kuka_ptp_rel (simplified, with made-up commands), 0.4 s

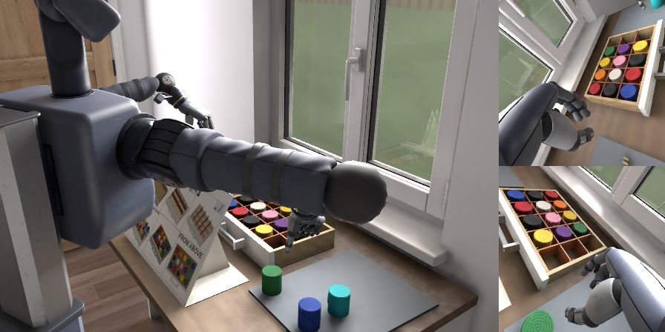R joints 44 91 -77 128 44 -27 59, 400 -309 128, -1 26 -97, 99 11 2, 37, tips 15 11 125, 15 82 125, 6 44 74, -10 40 66, -21 39 60. L joints 77 35 -70 64 106 -67 -50, 653 158 243, 2 -9 -100, -31 95 -9, 16, tips 15 -31 125, 24 -62 125, 7 -63 125, -10 -40 66, -21 -39 60. Torso joints 719. Camera -529 -745 753, 79 48 -38, 51 -86 -2

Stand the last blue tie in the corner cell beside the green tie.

R: PTP_REL {A1 4.65, A2 14.42, A3 -14.45, A4 4.78, A5 -18.31, A6 8.63, A7 18.54}
R: GRIP(36.2)
L: PTP_REL {A1 0.08, A2 0.05, A3 0.00, A4 0.14, A5 -0.01, A6 -0.04, A7 0.13}
L: GRIP(15.7)
SET_torso({t1 -0.8})
